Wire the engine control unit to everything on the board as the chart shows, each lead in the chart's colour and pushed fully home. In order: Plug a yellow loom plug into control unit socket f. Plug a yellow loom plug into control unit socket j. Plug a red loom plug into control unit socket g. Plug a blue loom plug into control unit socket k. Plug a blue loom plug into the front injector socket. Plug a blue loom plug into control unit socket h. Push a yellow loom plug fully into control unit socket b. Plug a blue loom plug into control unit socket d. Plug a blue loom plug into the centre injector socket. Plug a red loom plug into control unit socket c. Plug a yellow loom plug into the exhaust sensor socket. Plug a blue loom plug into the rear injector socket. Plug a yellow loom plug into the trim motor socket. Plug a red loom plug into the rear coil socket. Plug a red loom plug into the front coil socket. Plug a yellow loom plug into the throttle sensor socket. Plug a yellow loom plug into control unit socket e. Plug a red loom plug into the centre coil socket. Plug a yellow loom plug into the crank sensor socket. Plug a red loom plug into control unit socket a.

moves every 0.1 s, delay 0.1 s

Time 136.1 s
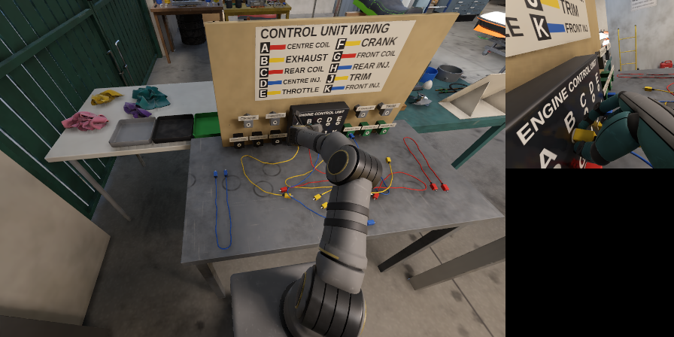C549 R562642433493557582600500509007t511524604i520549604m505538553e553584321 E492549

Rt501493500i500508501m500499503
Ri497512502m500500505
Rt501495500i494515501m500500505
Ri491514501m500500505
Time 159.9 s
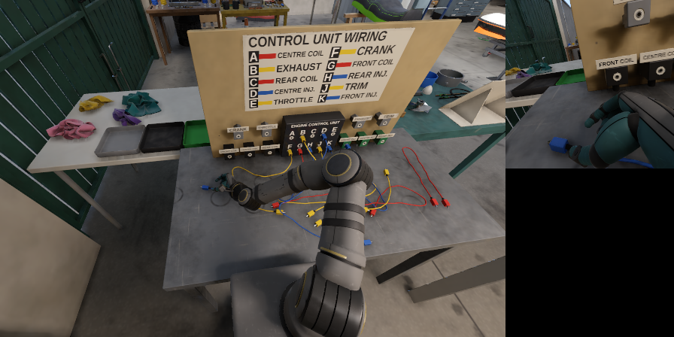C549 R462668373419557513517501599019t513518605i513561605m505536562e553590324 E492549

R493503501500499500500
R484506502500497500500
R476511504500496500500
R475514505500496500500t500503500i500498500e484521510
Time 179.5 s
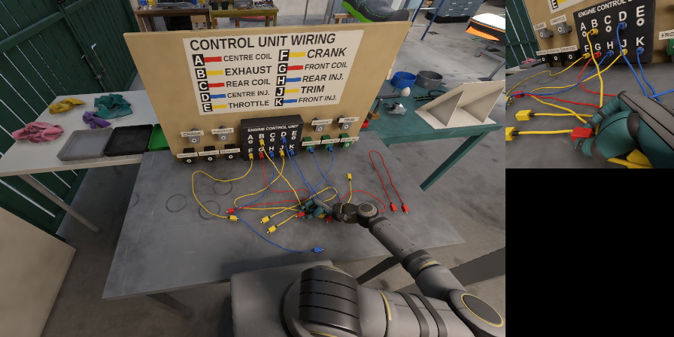C549 R545674343421556476471500596003t513529604i513551605m505537558e599620258 E492549

hold
hold
Rm500500498
hold
hold
Rm500501498
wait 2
R500490500
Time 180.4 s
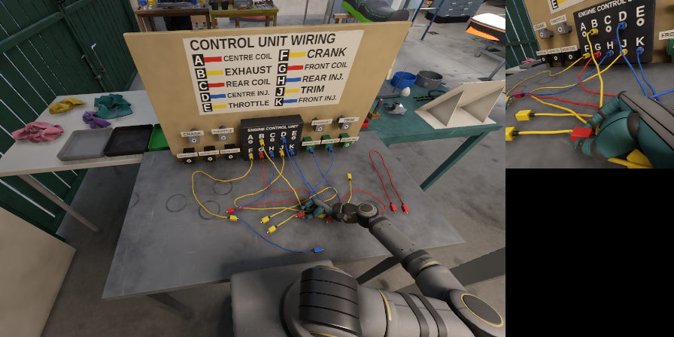C549 R545674343421556476471500596003t513529604i513551605m506538553e599620258 E492549

R500478502500501500500t503523490i504478490
R499463509500506500500t503525488i505475488
R498457516500512500500
R497461523500517500500t503525489
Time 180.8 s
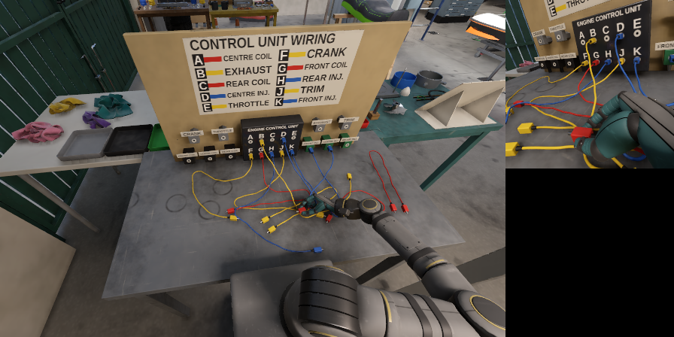C549 R545663346420557482478500597002t513529604i513551605m506538553e599613256 E492549

R497469527500520500500e499479497
R496476530500521501500
R496479531500522501500
R495480533500522500500
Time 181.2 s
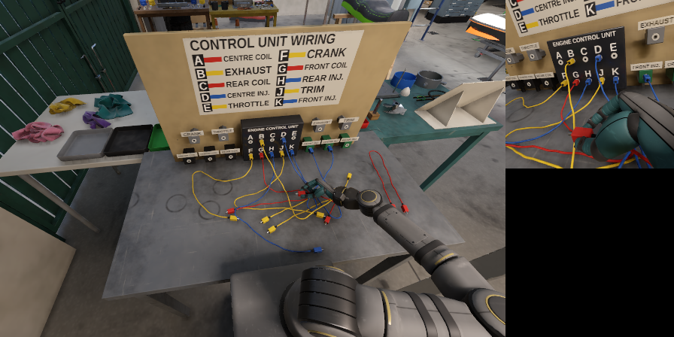C549 R544654355418557500500500600003t512529604i513550605m506538553e599607256 E492549

R494481536500522500500
R493481538501522500500
R492482540501522500500
R492482539500522500500
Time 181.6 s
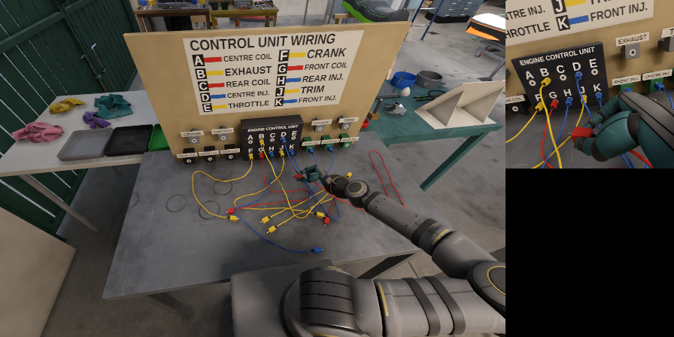C549 R542647369420556522527501596003t512529604i513550605m506538553e597594263 E492549

R491483538500522500500
R489485534500522500500
R486488529500522499500
R483491523500522499500
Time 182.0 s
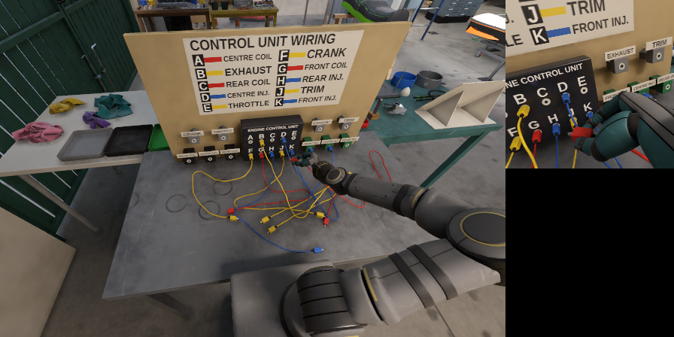C549 R538641384430556545555501584003t512529604i513550605m506538553e583572281 E492549

R481493518500522499500
R479495515501523499500
R479496513500523499500
R479497511500523499500
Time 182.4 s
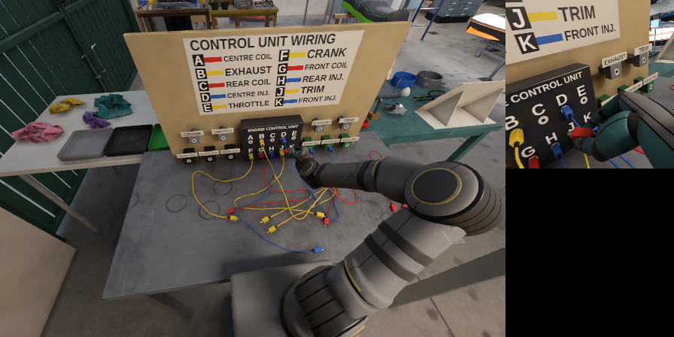C549 R531639391446556562576500565002t512529604i513550605m506538553e566562292 E492549

R481497509500522500500
R483498506500522500500
R486499504499522500500
R487501503499522499500
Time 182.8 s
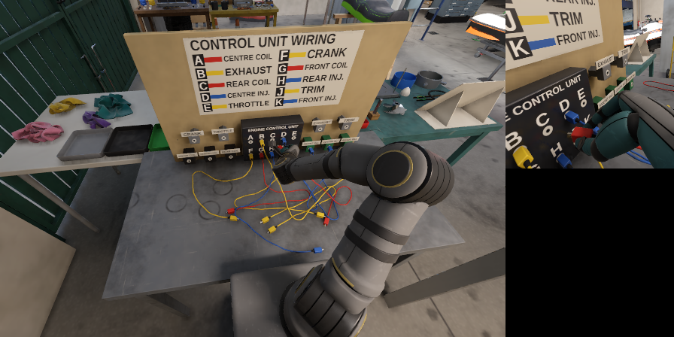C549 R526638393462556574589501545002t512529604i513551605m506538553e558562299 E492549

R489503505499521499500
R489507513500519500500
R490511522500516500500e487529534
R492513525500511500500
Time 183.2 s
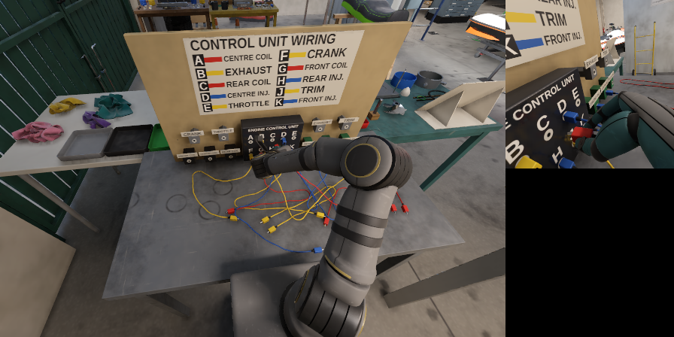C549 R522639397482556581598501521002t512529604i513551605m506538553e551566308 E492549

R495511522
R498507513
hold
hold
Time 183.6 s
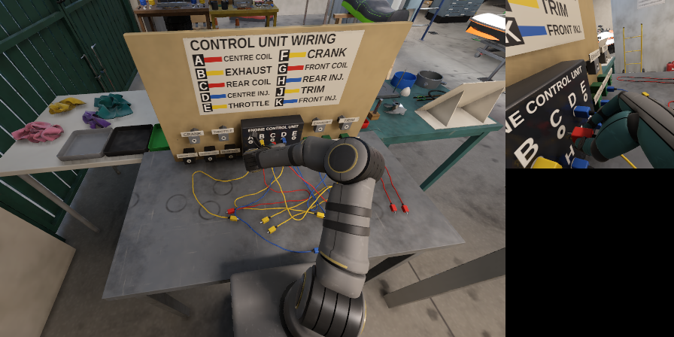C549 R521643404488557582599500514002t512529604i513551605m506538553e548574316 E492549

hold
hold
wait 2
R501498504497501499500t505524489i505477489
R500497507494503499500t504522491i504479491
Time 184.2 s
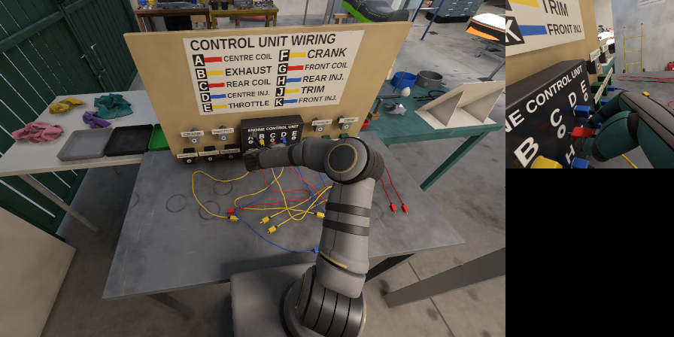C549 R521643404488557582599500514002t512529604i513551605m506538553e548575317 E492549

R500498509494503499500t504520492i504480492
R499499508t504519493i504482493
R500500507499500500500t503518493i503482493
R500499505t503517494
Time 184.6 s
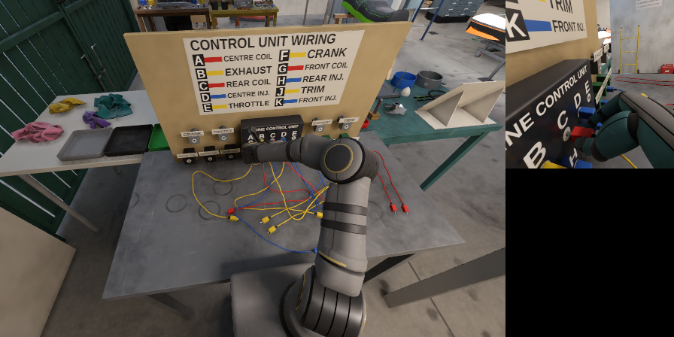C549 R521643407491562578599500511002t512530604i517551606m506538553e547576318 E492549

R499499504t504515494
Ri503483493
hold
Ri503484494
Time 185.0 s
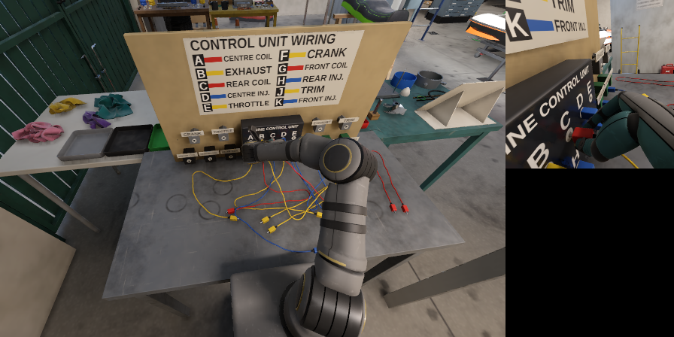C549 R521643408491562578599500511003t511529604i513551605m506538553e546576319 E492549

hold
R500500502t506518493i504481493
R499500504t506522491i504478490
R497500506i502476489
R495500508t504521491
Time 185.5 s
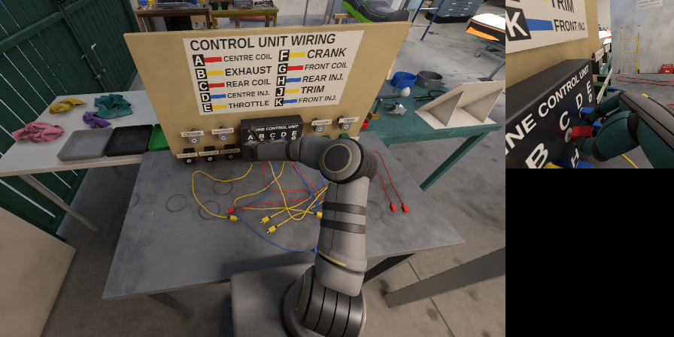C549 R521643408491562578599500511001t511531603i518551606m506538553e546577319 E492549

R495501509
R496501509
R496501509
R497501510
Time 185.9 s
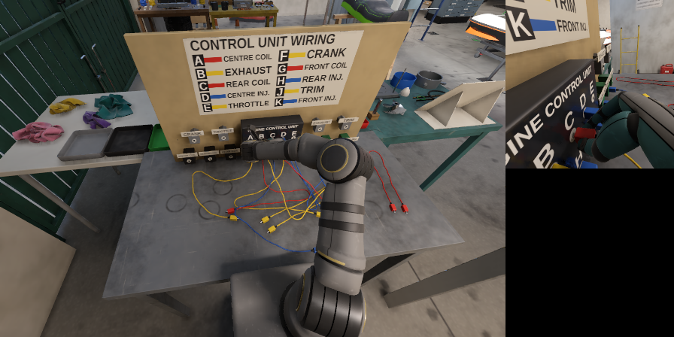C549 R520643409492562578599500511002t508531603i513551605m506538553e545578320 E492549

hold
R498501507
hold
hold
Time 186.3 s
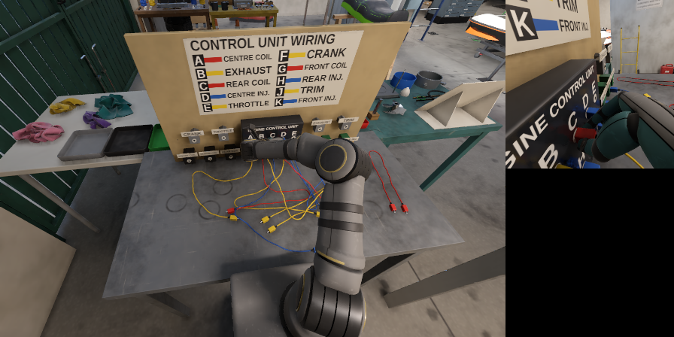C549 R520642411492562578599500511002t508531603i513551605m506538553e545578321 E492549

R499501502
R499501499t505517494i503481493
R499501498t502506498i501493498
R499501499t499500500i500501500
Rt499499500i500501500
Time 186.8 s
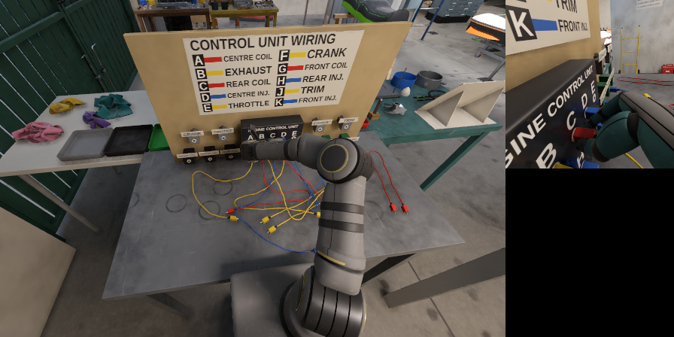C549 R520643409491561579599500511003t509530604i513552606m506538553e545577319 E492549

Rt499498500i500501500
Rt499498500i500501500
Rt500494500i500505500m500500501
Rt502490500i500509499m500501503
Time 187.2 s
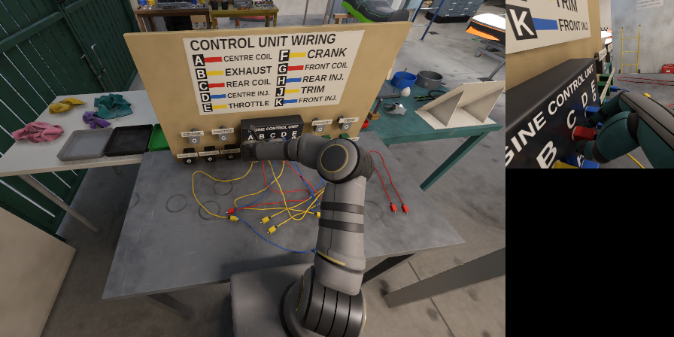C549 R520643409491561578599500511007t508528604i513555606m506538553e546577319 E492549

Rt503491500m500499504
Rt503494501i500503500m500500505
Rm500500505
Rt502499500m500500504
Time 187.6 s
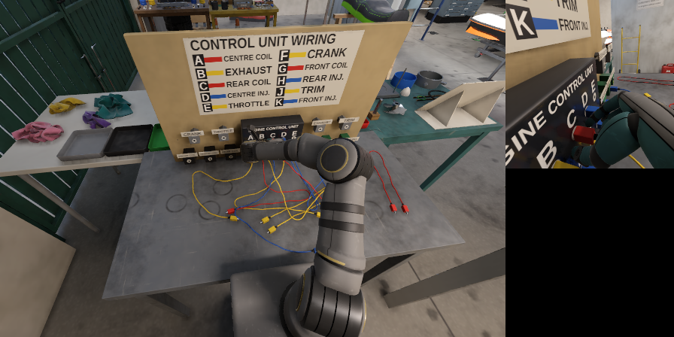C549 R520643409491561578599500511019t511518604i513563605m506538558e546577319 E492549

Ri500499500m500499504
Rt501500500
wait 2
R502500500503501501500i500498500
R502501499506502501500t501506499i501493499m500500499
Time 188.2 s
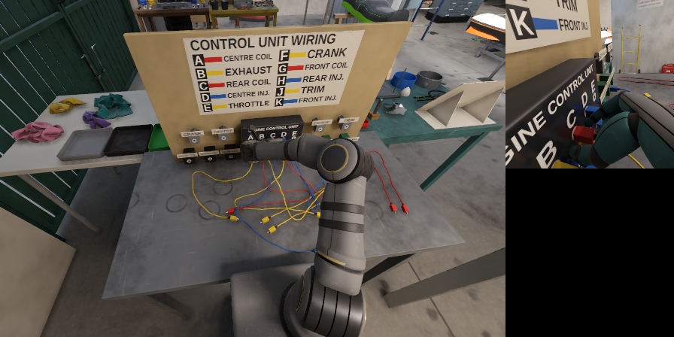C549 R520643409491561578599500511019t512518605i513561606m506537562e546577319 E492549

R502501499505502501500t500502500i500497500m499500500
Rt500505500i500495500
R501499500501501500500i500496500m500500501
Rt500504500i500495500
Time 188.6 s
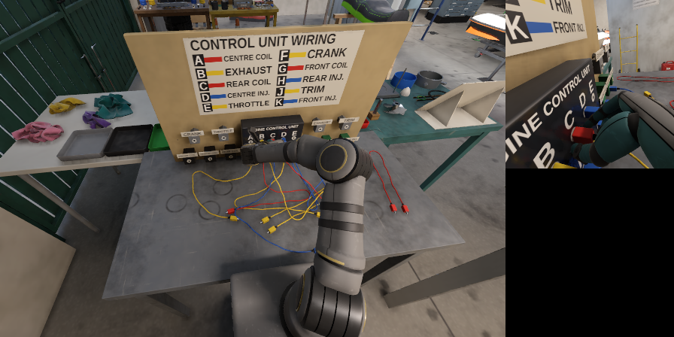C549 R520643409492557582600501509011t513522604i513555606m505537562e545578319 E492549

Rt500504500i500495500
R501500500t500504500i500495500
Rt500504500i500499500
Rt500504500
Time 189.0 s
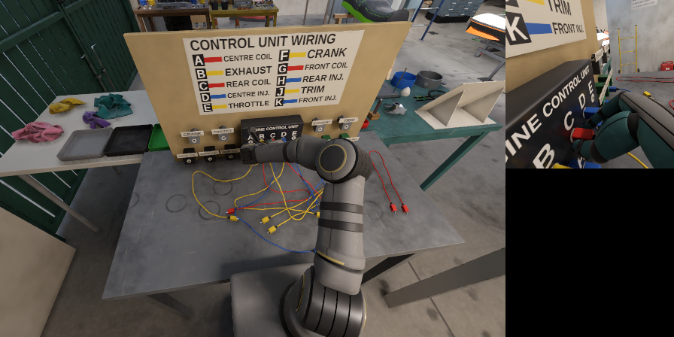C549 R520643409492557582600500509006t513526605i513552606m505537563e545578319 E492549

Rt500503499i501494498
Rt501511496i503484495m500500498
Rt502519492i504477490m500500497
Rt502523491i504476489
R499500502t502523491m500500497
R498500504
R498500505m500500497
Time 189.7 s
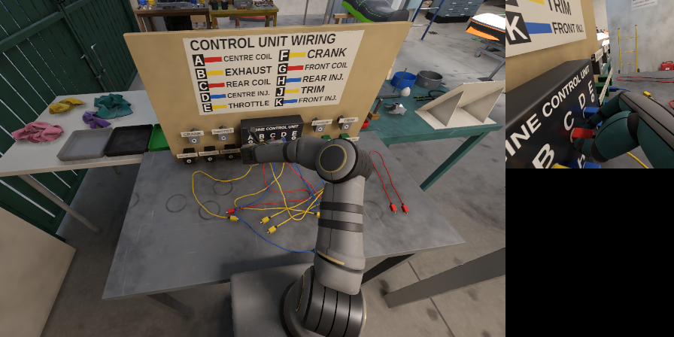C549 R520643409492557582600500509003t512528604i514550605m506537559e545578320 E492549

R498500507
R498500508
Rt505522491m500500498
R498501507
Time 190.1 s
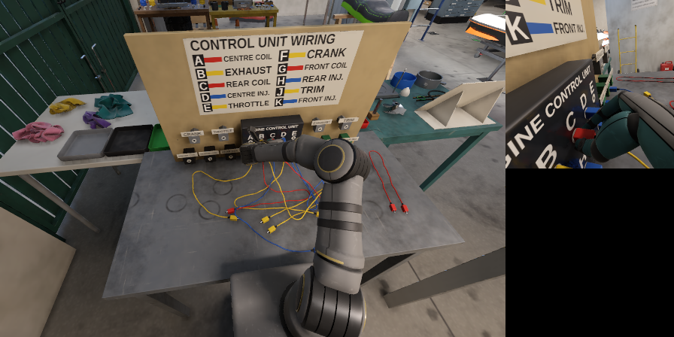C549 R520643410493557582600500509002t511529604i513550605m506537557e544579321 E492549

hold
Rm500500498
R498501507
hold
R498501506t506521491m500501498
R499501503
R499501499t504516494i503482493m500500499
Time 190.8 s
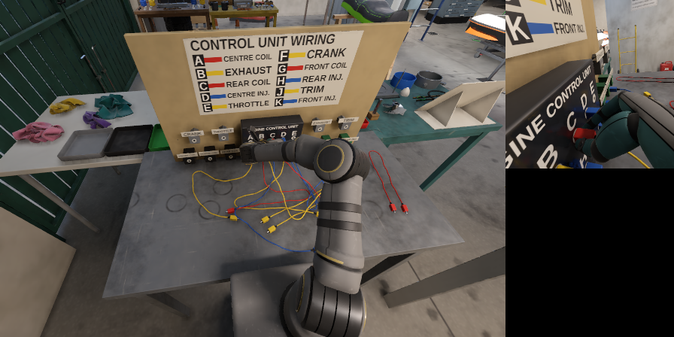C549 R520643410493557582600500509003t511529604i513550605m506538553e544579321 E492549

R499501499t501506498i501494498m500499501
Rt499500500i500501500
Rt499499500i500501500
Rt499498500i500501500
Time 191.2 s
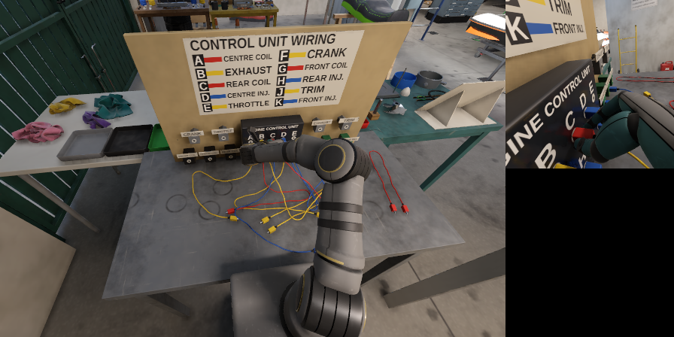C549 R520643409493557582600500509004t512528604i513552606m506537553e545578320 E492549

Rt499497500i500501500
Rt500494500i500505499m500500502
Rt500492500i500509499
Rt501493500m500499506
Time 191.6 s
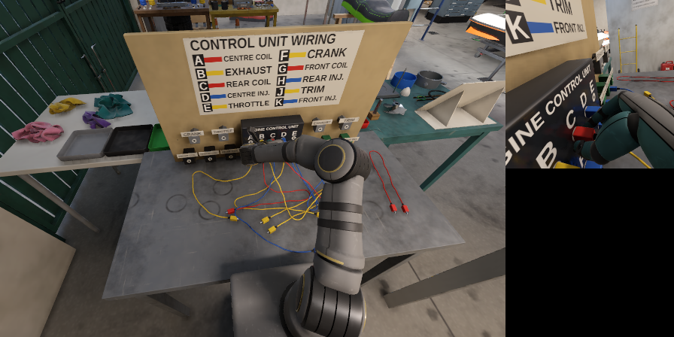C549 R520643409492557582600500509009t511525604i513555606m506537554e545578320 E492549

Ri500504500m500499506
Rm500500505
Rm499501503
hold
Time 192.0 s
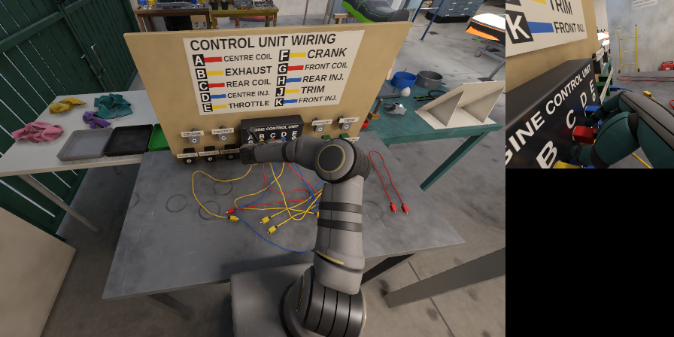C549 R520643409492557582600500509018t512518604i513562605m506536560e545578320 E492549

Rm500500501
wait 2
R502492492
R505484484500501500500
R515478474500505500500e511479482
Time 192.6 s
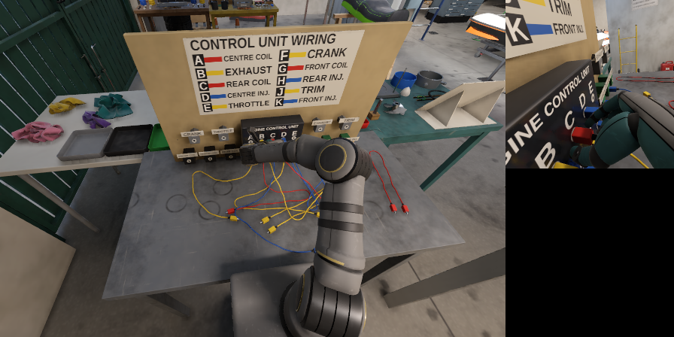C549 R520642408492557582600500509019t512518604i513561605m505537562e545577319 E492549

R526479470500510500500
R538488473500515500500
R545498479500519500500
R548506484499521500500
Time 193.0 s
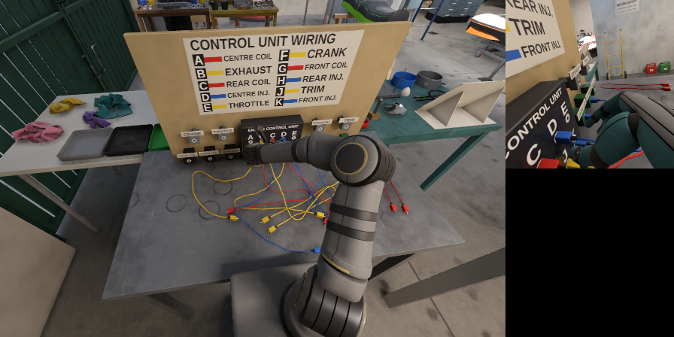C549 R530635398503556583600500496019t512518604i513561605m505537562e549570313 E492549

R549508486499522500500
R549508486500522500500
R549509486500521500500e512507502
R549510486500521500500
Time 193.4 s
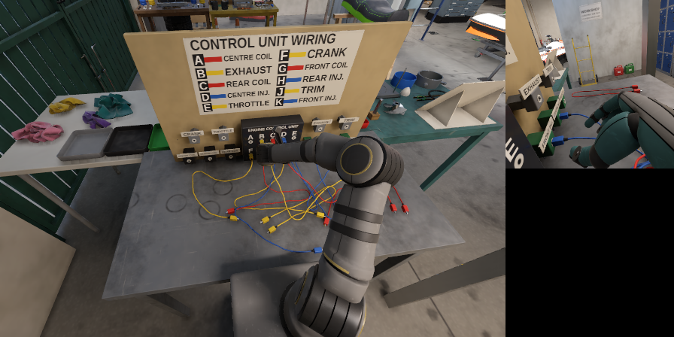C549 R551639392527557578594501466019t512518604i513561605m505537562e553570312 E492549

R550512487500521500500
R549513487500522500500
R549513487500521500500
R548514486499521499500
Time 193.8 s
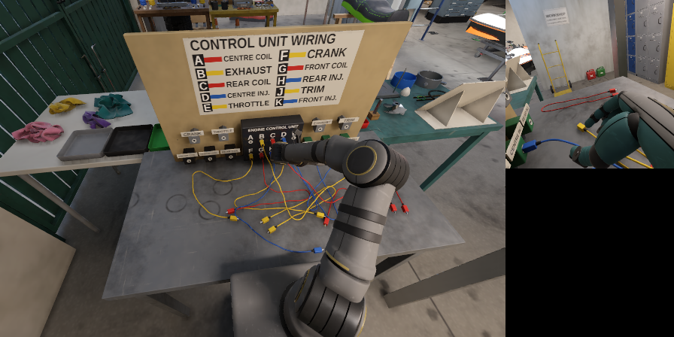C549 R568643387545557569583501445019t512518604i513561605m505537562e556573313 E492549

R548515487500521499500
R545521490500519500500e514522508
R539525494500516500500e513525509
R527525498500510500500
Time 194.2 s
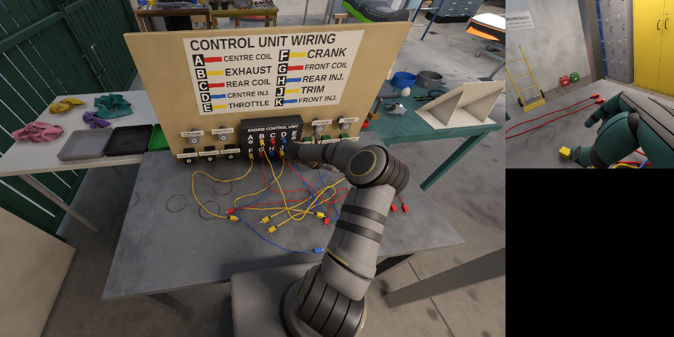C549 R585649382561557555567501426019t512518604i513561605m505537562e560579315 E492549

R515521501
R506513502500501500500
hold
R500501500
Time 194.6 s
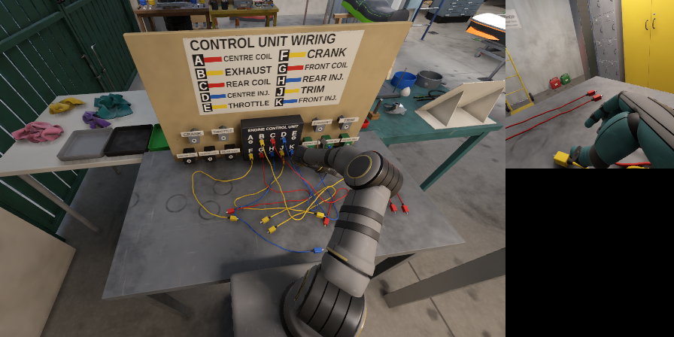C549 R591656382565557551562500421019t512518604i513561605m505537562e562586318 E492549

hold
hold
R504507503
R510516507500501500500
R517527512
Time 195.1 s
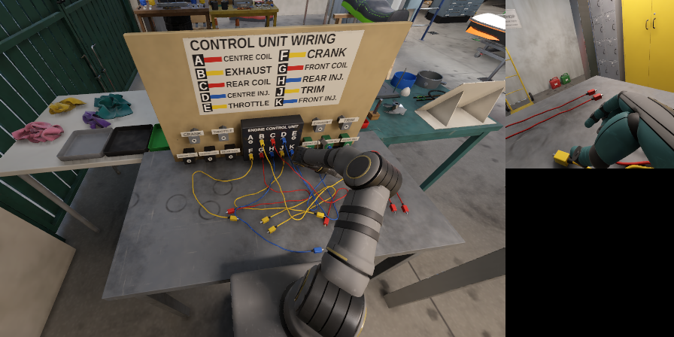C549 R592658383565557551562500421019t512518604i513561605m505537562e563587318 E492549

R521533515500502500500
R522534516
R519530515t501502500i500498500
R515523511t501501500i500499500
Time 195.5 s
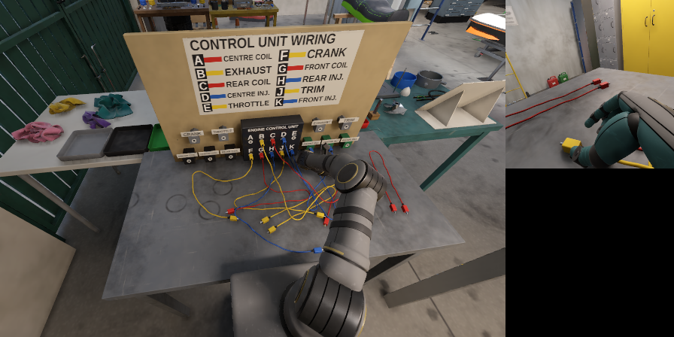C549 R599669388566557549560500420019t512518604i513561605m505537562e562598322 E492549

R510517507t501507499i501494499m500500499
R506510503t500502500i500497500m500500501
Rt500504500i500496500m499500500
Rt500509498i501491498m500500498
